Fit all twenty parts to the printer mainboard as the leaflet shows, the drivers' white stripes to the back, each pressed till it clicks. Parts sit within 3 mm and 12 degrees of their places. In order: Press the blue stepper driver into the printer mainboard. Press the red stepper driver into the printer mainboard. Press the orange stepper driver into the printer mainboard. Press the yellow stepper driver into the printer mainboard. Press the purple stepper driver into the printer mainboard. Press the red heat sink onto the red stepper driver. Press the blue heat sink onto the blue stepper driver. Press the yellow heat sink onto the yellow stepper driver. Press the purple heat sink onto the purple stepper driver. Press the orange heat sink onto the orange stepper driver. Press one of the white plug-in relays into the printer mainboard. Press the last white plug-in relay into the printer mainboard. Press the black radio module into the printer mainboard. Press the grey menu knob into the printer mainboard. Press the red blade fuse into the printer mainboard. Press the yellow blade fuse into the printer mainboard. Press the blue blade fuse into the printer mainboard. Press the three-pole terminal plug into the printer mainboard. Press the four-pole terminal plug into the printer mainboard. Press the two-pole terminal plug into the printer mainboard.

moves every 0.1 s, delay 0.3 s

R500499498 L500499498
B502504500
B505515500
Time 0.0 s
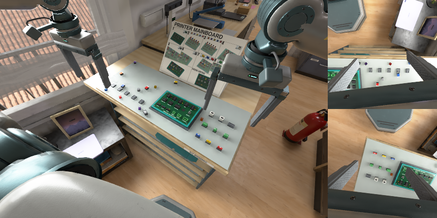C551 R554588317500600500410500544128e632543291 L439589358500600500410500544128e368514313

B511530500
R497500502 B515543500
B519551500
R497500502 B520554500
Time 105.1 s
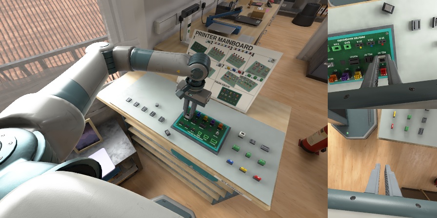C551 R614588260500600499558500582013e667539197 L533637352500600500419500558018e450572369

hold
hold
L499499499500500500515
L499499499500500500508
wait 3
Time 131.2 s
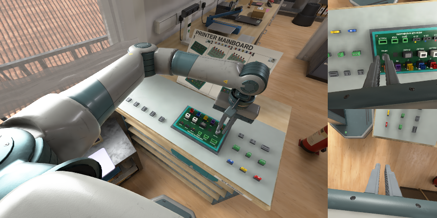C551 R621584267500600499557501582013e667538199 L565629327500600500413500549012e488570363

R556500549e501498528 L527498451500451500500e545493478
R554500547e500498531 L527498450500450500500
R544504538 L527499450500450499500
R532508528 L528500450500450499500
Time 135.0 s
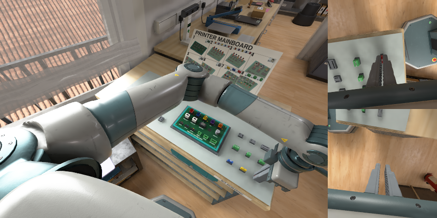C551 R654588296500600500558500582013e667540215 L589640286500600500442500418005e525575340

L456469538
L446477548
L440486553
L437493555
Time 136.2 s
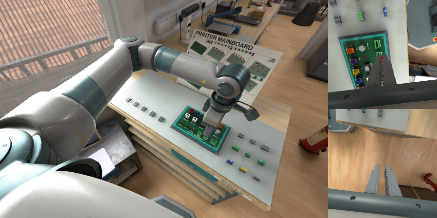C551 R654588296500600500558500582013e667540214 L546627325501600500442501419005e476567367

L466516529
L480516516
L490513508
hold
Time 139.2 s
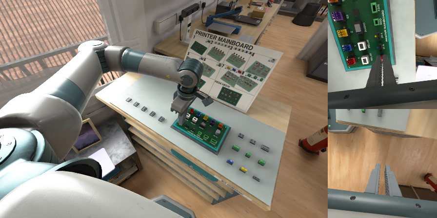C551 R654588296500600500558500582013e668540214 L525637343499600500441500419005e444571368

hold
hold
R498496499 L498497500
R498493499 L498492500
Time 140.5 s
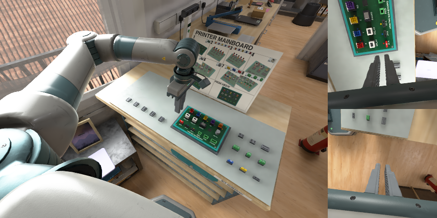C551 R642588295501600500558500582013e667539217 L521623354500600500441500419013e437563369

R426549496 L466498569
R426549496 L472501558
R426549496 L478503543
R428549496 L487505525
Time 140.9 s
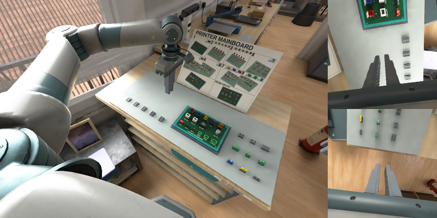C551 R620602294501600500558500582013e667542225 L510618377500600499441499419013e426558366

R431548495e479529561 L494505512e500502500
R444546496e480530551 L498504504e500500500
R459544496e483531537
R475535497e490525521
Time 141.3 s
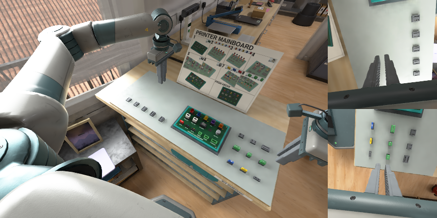C551 R597618293501600499558500581013e663549243 L502618392500600499441499419013e422558365

R488524498e493519510
R495513499
hold
hold
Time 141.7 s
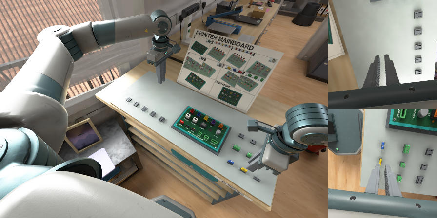C551 R582631292501600499558500581013e658558257 L502620394500600500441500419013e422558365

R500500499
hold
hold
hold
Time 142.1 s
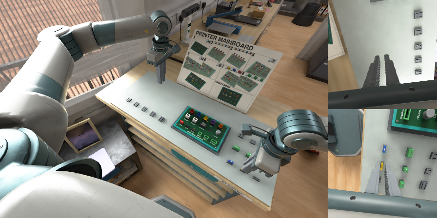C551 R580636292500600499558500581013e657561258 L502620394499600500441500419013e422558365

hold
R501499498 L501498498
R502500498
hold
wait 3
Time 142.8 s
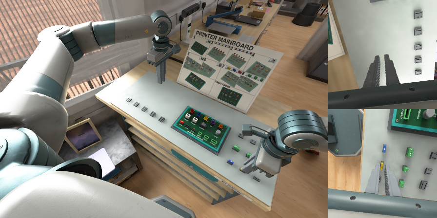C551 R581636292500600499558500581013e657561257 L502620393500600500441500419013e422558365

R499503498
R498507497
R498511497
R499512498
R500510499
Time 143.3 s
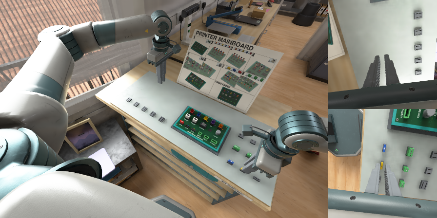C551 R581637292500600499558500581013e657562257 L502620393500600500441500419013e422558365

R500506499500500500487
hold
hold
hold
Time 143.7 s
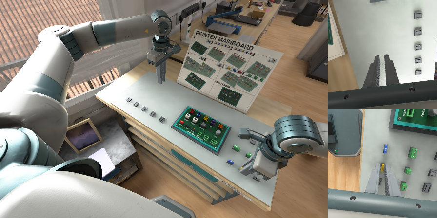C551 R580641292500600499558501581013e657564257 L502620393500600500441500419013e422558365

R499499499
R499495499
R499489500
R496478503
R490470508
R477468521e483478534
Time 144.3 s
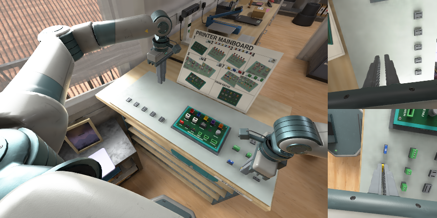C551 R580640292500600499558500581005e657565257 L502620393499600500441500419013e422558365

R464471535e472480550
R451480548e460487563
R444488555e450494567
R440495558e445498565
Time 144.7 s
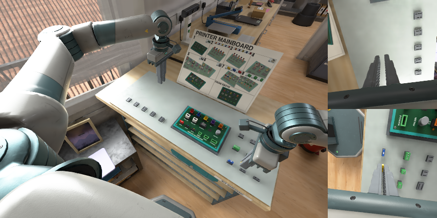C551 R576632296500600500558500581005e655560262 L502619394499600500441500419013e422558365

R439498558
R440500557
R443503555
R454509545502499501500
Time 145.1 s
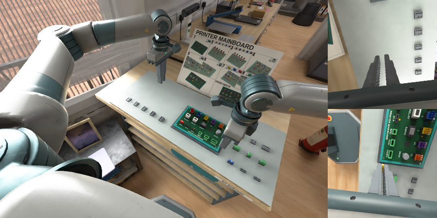C551 R559628313501600498558501581005e640555282 L502619393499600500441500419013e423558365

R466515533
R481516519
R492513508
R498508502
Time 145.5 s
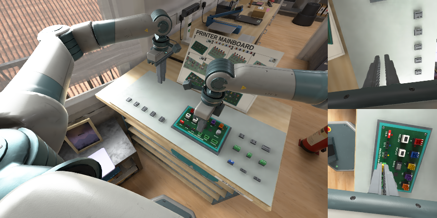C551 R542629330501600498558501581005e622557298 L502619393500600500441500419013e423558365

hold
hold
hold
hold
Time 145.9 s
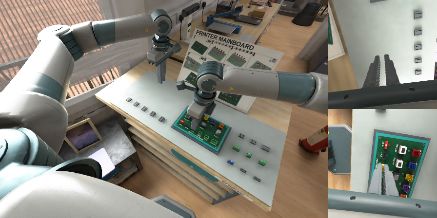C551 R538633333500600500558500582005e617560301 L502619393500600500441500419013e423558365

hold
R501501498500501500500
R502502498
R502504498
R502505499
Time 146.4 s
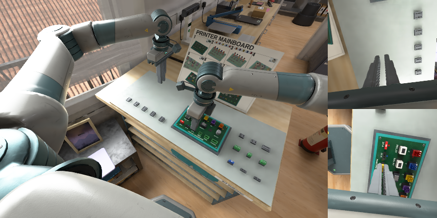C551 R538634334500600500558500582005e616560301 L502619393500600500441500419013e423558365

R501506499
R501507499
R501509499
R501512499
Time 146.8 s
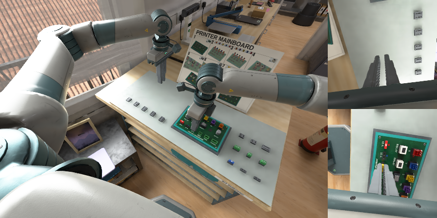C551 R539635334500600500558500581005e617561301 L502619393500600500441500419013e423558365

hold
hold
R501504499
R501501499
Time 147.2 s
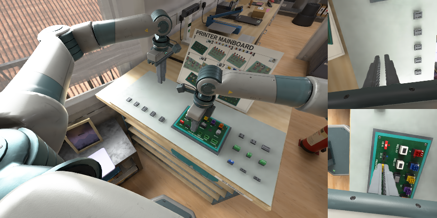C551 R539636334500600500558500581005e617562301 L502619393500600500441500419013e423558365

R501500499
hold
hold
R500499498
hold
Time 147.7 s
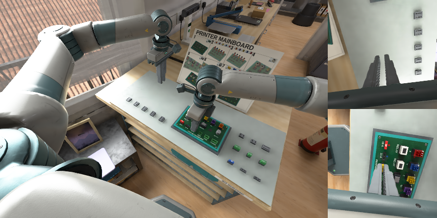C551 R539636334500600499558501581005e617562301 L502619393500600500441500419013e423558365

R500499499500500500500
hold
R500499499500500500514
R500499499500500500508
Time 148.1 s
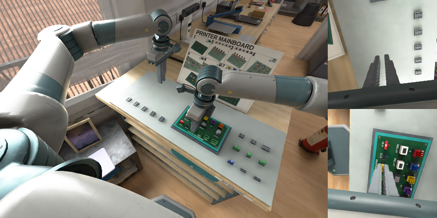C551 R539636334500600500558500581005e617562301 L502619393500600500441500419013e423558365

hold
hold
R501499498
R501496498
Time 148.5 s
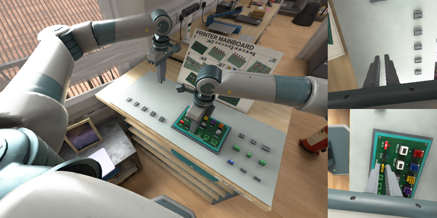C551 R539636334500600499558501581013e616562301 L502619393500600500441500419013e423558365

R501492498
R504485496
R508480491
R520482477
R534488463
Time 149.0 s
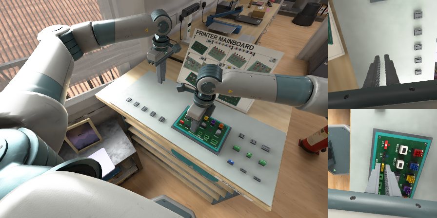C551 R539635333500600499558501581013e617562301 L502619393500600500441500419013e423558365

R547494449
R555498441500500500500 L501499498
R557500438
R556502437e555501442
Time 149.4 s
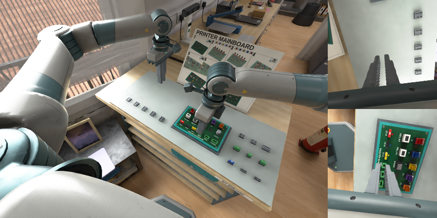C551 R546630326500600500558500581013e623558297 L502619393500600500441500419013e423558365

R547508446e546503447
R536514458
R522517474
R511514486
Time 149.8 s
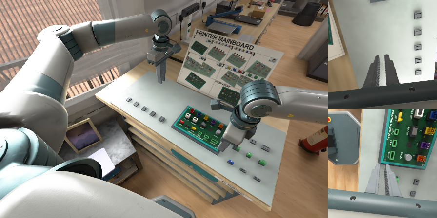C551 R563630308500600500558500581013e641558281 L502619393500600500441500419013e422558365

R504509495
hold
hold
hold
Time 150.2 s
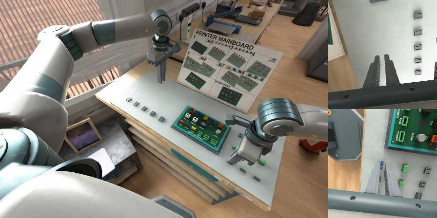C551 R570635300500600500558500581013e649561270 L502619393500600500441500419013e422558365

R500503498500499500500
R500508498
R500512498
R500513498
R500509498
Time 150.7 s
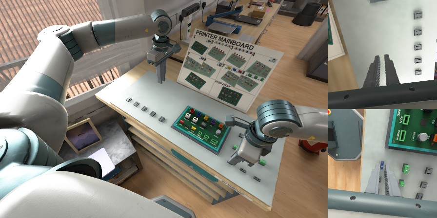C551 R571636299500600499558500581013e650562270 L502619393500600500441500419013e422558365

R500505499501500500487
R500502499
hold
hold
